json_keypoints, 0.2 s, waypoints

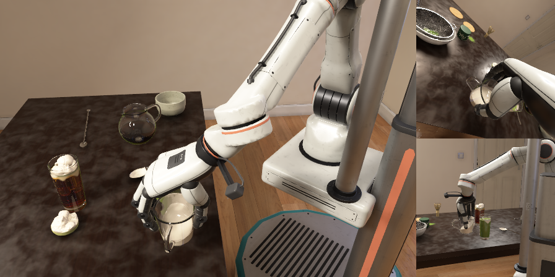R 156 578 121, 8 -10 -99, 78 62 0, 71, tips 22 19 177, 31 109 178, 5 113 178, -18 106 172, -39 105 155. Camera -242 927 671, 55 -64 -54, -76 -65 -1
{"arm": {"points": [146.6, 590.0, 239.6, 120.4, 550.0, 120.5, 192.0, 606.8, 120.7], "thumb": [21.8, 18.5, 176.7], "index": [31.0, 109.4, 178.1], "middle": [5.1, 113.1, 178.3], "ring": [-18.5, 106.2, 172.3], "little": [-39.2, 104.7, 155.0]}}

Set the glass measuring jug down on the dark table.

{"arm": {"points": [144.9, 592.5, 214.8, 124.3, 557.4, 95.6, 184.9, 604.3, 96.0], "thumb": [21.6, 63.6, 166.6], "index": [29.5, 85.1, 173.2], "middle": [5.7, 95.5, 174.8], "ring": [-17.7, 101.4, 171.3], "little": [-39.1, 104.5, 155.0]}}
